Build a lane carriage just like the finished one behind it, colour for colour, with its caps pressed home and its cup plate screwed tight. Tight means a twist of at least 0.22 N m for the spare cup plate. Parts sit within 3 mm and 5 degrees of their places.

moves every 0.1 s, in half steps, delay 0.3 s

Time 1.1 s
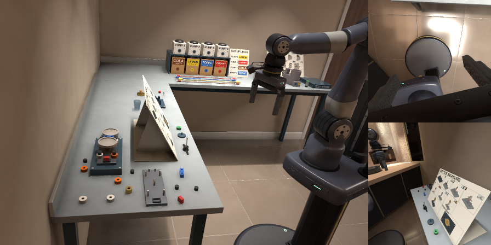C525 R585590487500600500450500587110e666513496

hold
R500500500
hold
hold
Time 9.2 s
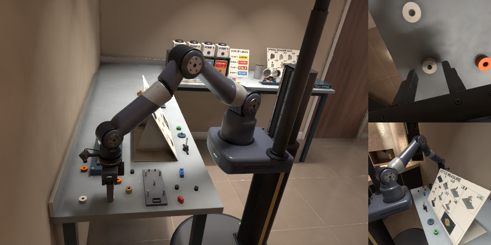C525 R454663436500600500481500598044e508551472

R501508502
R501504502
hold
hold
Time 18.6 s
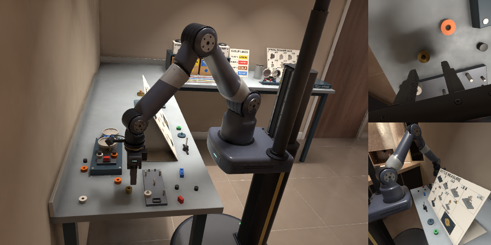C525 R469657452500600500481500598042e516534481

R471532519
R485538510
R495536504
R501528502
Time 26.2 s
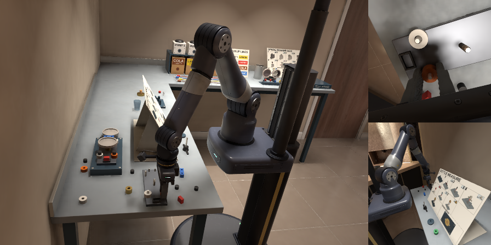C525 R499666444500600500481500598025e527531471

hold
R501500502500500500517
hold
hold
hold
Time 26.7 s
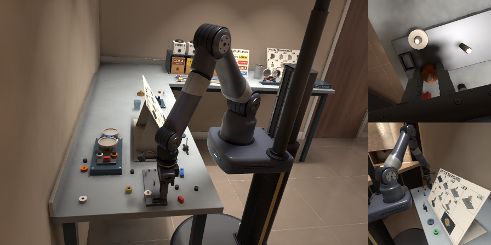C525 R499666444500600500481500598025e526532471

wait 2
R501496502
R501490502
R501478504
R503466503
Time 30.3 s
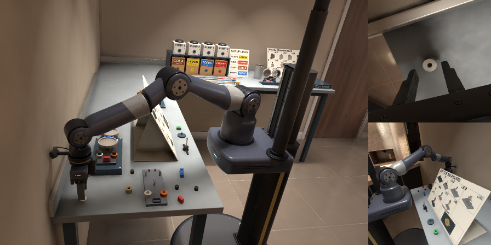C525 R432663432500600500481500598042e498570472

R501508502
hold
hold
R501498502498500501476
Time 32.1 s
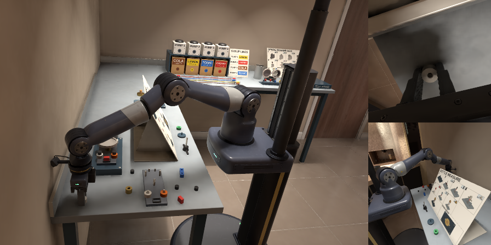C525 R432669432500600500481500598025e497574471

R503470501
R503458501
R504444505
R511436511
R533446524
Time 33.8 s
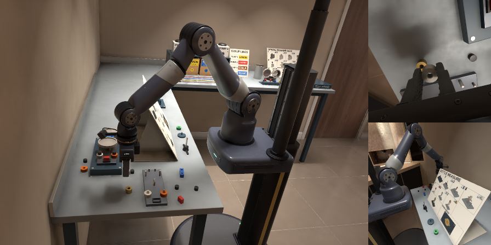C525 R466653455499600500481500598025e516532484

R565500544
R557500538
R549502533
R538510527
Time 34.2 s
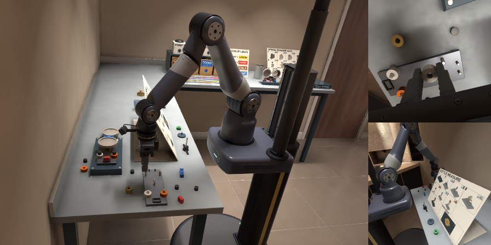C525 R481653465500600500481500598025e523524488

R529518521
R516522513
R507520506
R503516501
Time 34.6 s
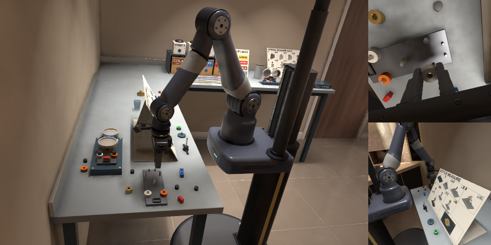C525 R492654472500600500481500598025e527521491

R503510501
hold
hold
hold
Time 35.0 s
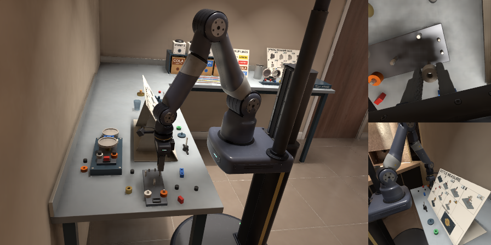C525 R494658473500600500481500598025e525523490

R500500500
hold
R498504501
R498506501
R500508500
R500508500
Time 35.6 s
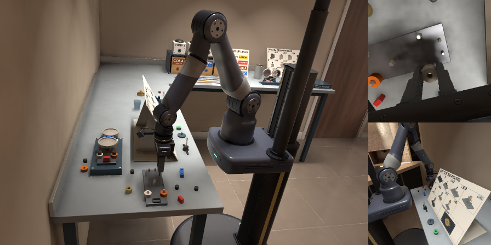C525 R494659473500600500481500598025e524523490

R500508500
R501508502
R501508502
R501508502
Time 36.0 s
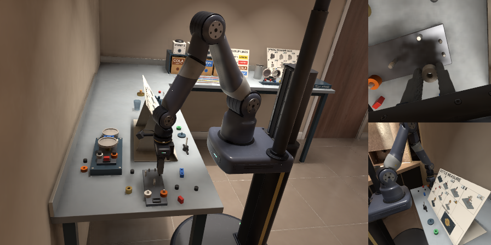C525 R494661473500600500481500598025e523524489

R500506500
R500506500
R501508502
R501510502
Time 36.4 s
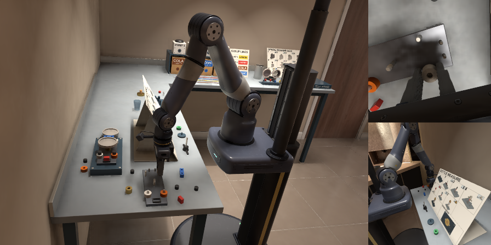C525 R494663473500600500481500598025e522526488

R500510500
R500508500
R500506500
R500504500
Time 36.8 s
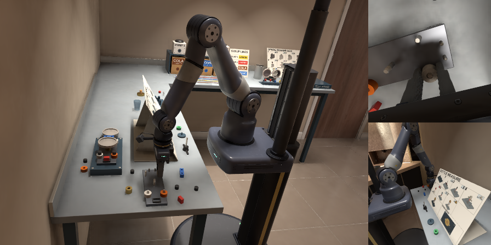C525 R494665473500600500481500598025e520527487

R500502500
hold
hold
hold
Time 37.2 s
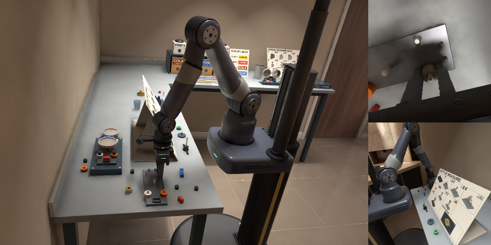C525 R494666473500600500481500598025e519528487

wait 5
R501500502500500500514
R501500502500500500513
hold
hold
R501496502
R501490502
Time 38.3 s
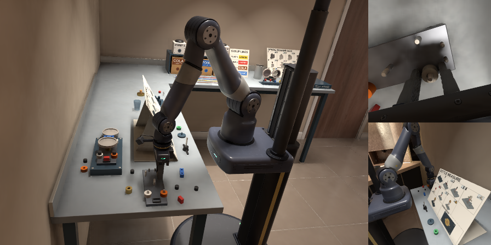C525 R494667473500600500481500598033e519528487

R501478502
R501466502
R501462502
R503470501
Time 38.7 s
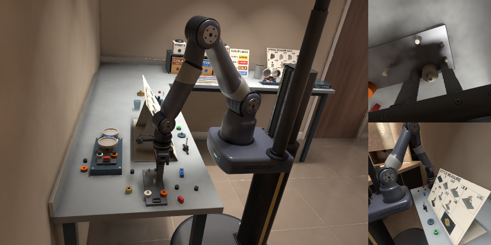C525 R494666473500600500481500598038e520528487

R503482501
hold
hold
hold
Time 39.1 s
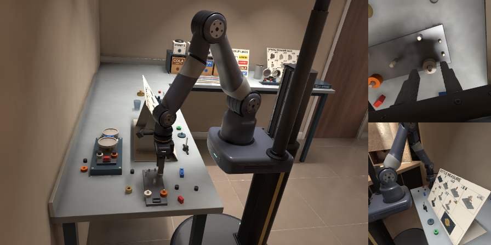C525 R494659473500600500481500598038e524523490

hold
R494494500
R486488497
R471480492
R459472488
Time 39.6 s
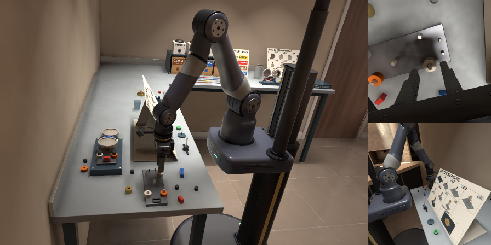C525 R494658473500600500481500598038e525522490

R443470485
R430472484
R420478485
R418486486
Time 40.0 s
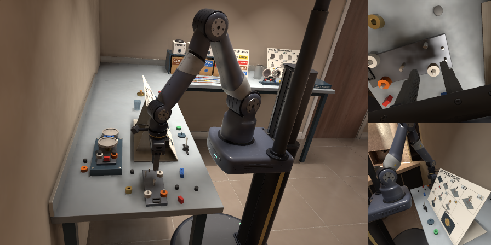C525 R488654471500600500481500598038e525522491

R416492487
R416494487
R414492487
R417492490
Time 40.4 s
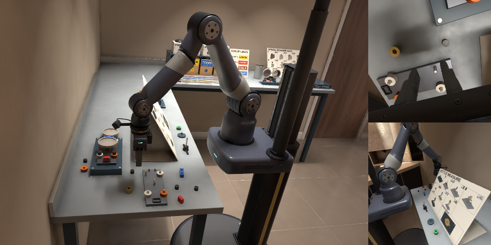C525 R471649467500600500481500598038e520526491

R415494495
R415496502499500503503
R418498514
R422500525
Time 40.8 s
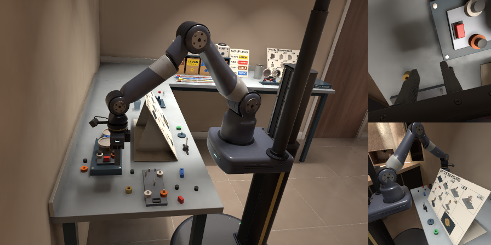C525 R452648464500600500481500598038e511534490

R425504534
R429510539
R440526535
R458544524500500500500
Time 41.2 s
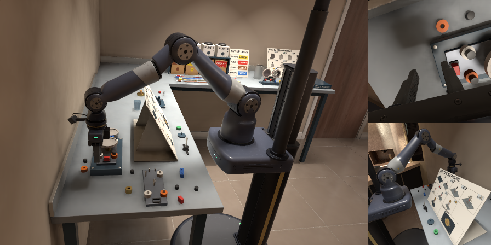C525 R433648467500600500481500598041e502545491

R477554513
R493554505
R500548504
R501542504
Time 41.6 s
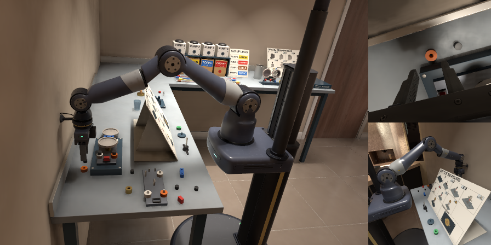C525 R421652473500600500481500598041e493558494

R501534502
R501524502
R503516501
R503508501
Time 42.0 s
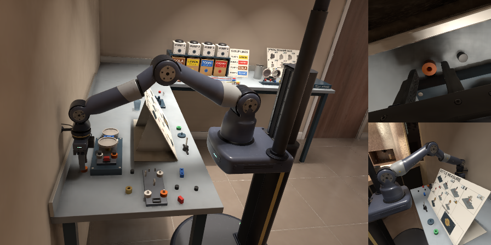C525 R419665475500600500481500598041e490566494

hold
hold
R500498500500500500477
hold
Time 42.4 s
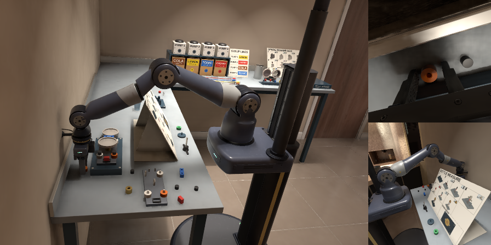C525 R419669475500600500481500598041e490568494

hold
hold
hold
hold
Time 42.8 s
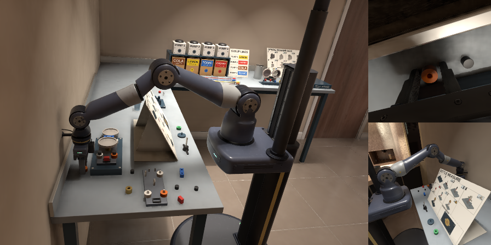C525 R419669474500600500481500598031e489568494

hold
R503498501500500500490
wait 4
R501492502
R501484502
R503470501
R503456501
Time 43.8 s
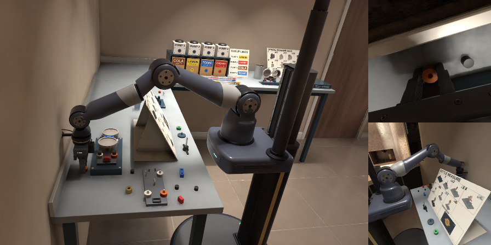C525 R419669474500600500481500598025e489568494

R501440502
R504430499
R521428492
R541436483
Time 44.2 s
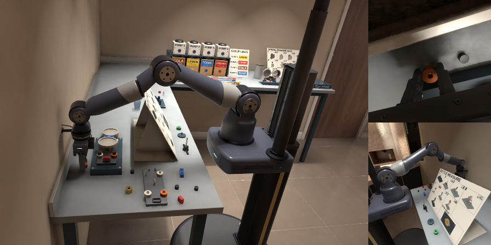C525 R419663474500600500481500598025e491564494

R560464471
R574488464
R582500469
R585502477
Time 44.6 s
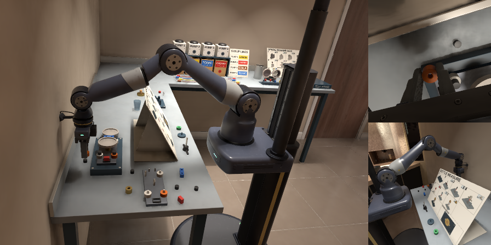C525 R423649472500600500481500598025e496553494

R588504491
R589506503
R586508513
R585510515
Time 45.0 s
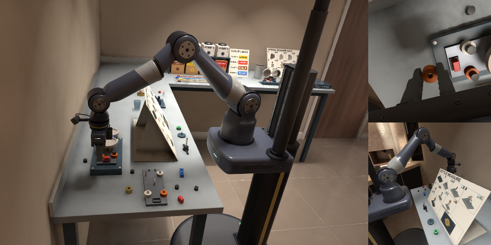C525 R440648465500600500481500598025e505541490

R582510514
R580508513
R571508512
R562510511
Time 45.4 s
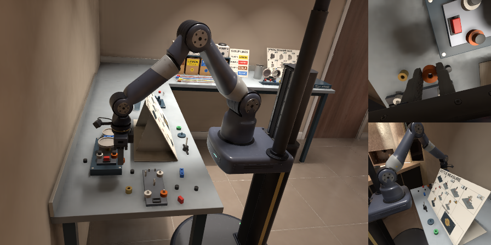C525 R459650467500600500481500598025e514531491

R550514509
R535520508
R521524505
R510524503
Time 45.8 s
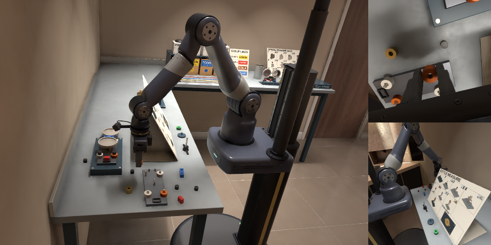C525 R473652469500600500481500598025e520526491

R503516501
R501510502
hold
hold
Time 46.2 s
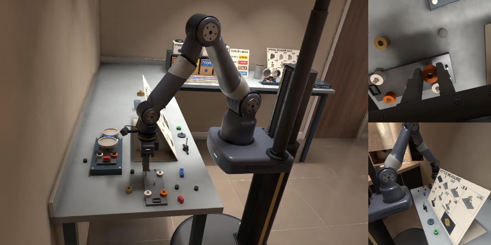C525 R480658470500600500481500598025e519527490

hold
R501500502
R501502502
R501504502
R501504502
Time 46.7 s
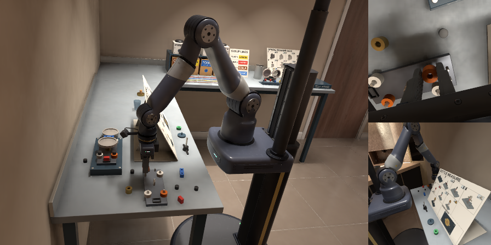C525 R480659470500600500481500598025e518528489

R501506502
R501506502
R501508502
R501508502
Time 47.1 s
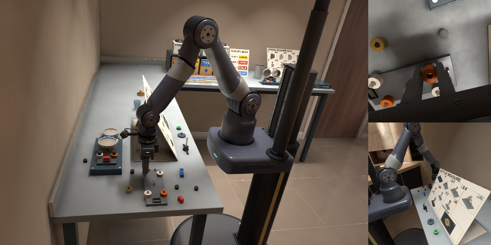C525 R480660470500600500481500598025e518528489

R501506502
R501506502
R501508502
R501508502
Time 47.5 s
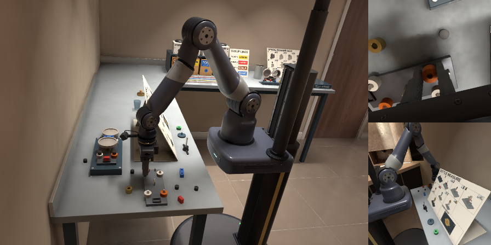C525 R480662470500600500481500598025e517529489

R501506502
R503506501
R501508502
R501508502
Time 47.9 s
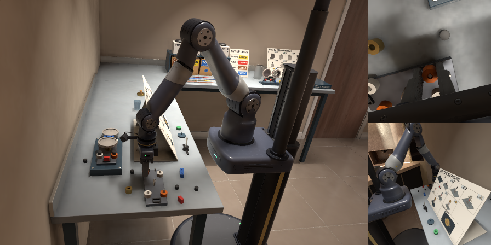C525 R479664470500600500481500598025e516531488

R501506502
R501504502
R501502502
hold
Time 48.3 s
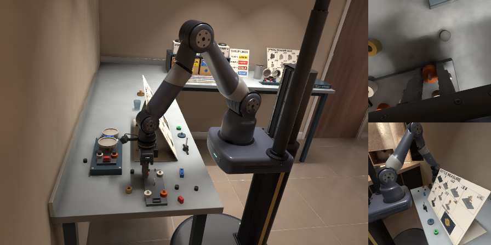C525 R479666470500600500481500598025e514532488

R501500502
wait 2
R501500502500500500514
R501500502500500500511
hold
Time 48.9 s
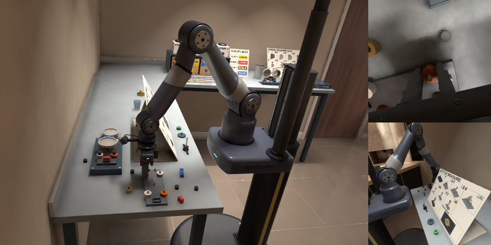C525 R479666470500600500481500598025e514532487

hold
R503496501
R503490501
R503478501
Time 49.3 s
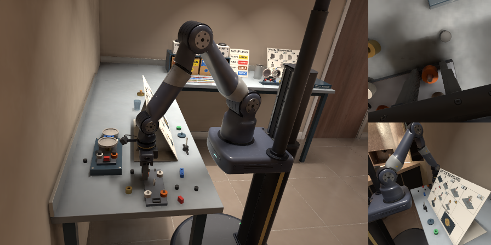C525 R479667470500600500481500598036e514533487

R501466502
R501462502
R503470501
R501480502
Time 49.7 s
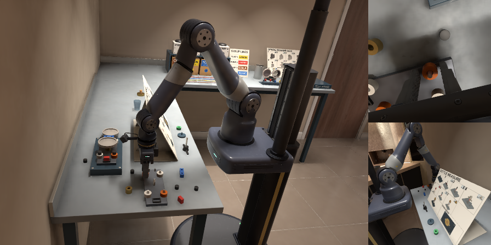C525 R480663470500600500481500598036e515531488

hold
hold
hold
R495498504
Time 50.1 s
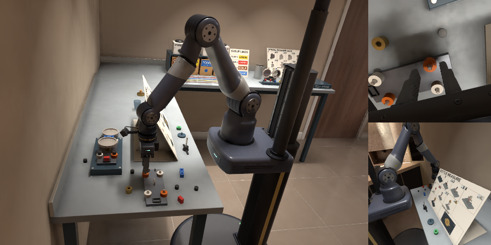C525 R480658470500600500481500598036e519527490

R488498507
R475496514
R465496520
R456500525
